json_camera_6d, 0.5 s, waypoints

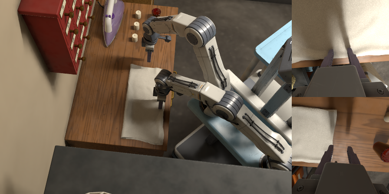R 18 -206 1615, -3 43 90, 11 -89 43, 36. L 72 29 1563, -2 43 90, 10 -90 43, 35. Camera 1440, 2 -43 -90
{"right": {"position": [0.018, -0.206, 1.615], "rotation": [-0.994, -0.108, 0.022, 0.107, -0.895, 0.434], "gripper": 0.036}, "left": {"position": [0.072, 0.029, 1.563], "rotation": [-0.994, -0.103, 0.026, 0.104, -0.896, 0.431], "gripper": 0.035}}

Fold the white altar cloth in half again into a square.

{"right": {"position": [0.018, -0.206, 1.615], "rotation": [-0.994, -0.108, 0.022, 0.107, -0.895, 0.434], "gripper": 0.036}, "left": {"position": [0.072, 0.033, 1.570], "rotation": [-0.994, -0.104, 0.026, 0.105, -0.896, 0.431], "gripper": 0.035}}
